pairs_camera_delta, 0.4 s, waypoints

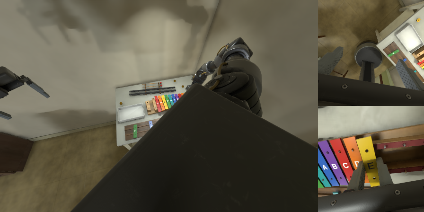R 261 -87 951, -21 57 79, 95 -7 31, 24. L -473 -6 379, 0 54 84, 66 -63 41, 110. Base. Head -49 57. Camera 819, 0 -54 -84

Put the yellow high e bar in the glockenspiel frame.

R: position x=+1 y=+2 z=+4 grip=-24 | L: position x=+0 y=+0 z=+0 | base forward=+0 left=+0 turn_left=+0.0 | head pan=+0.1 tilt=+0.0
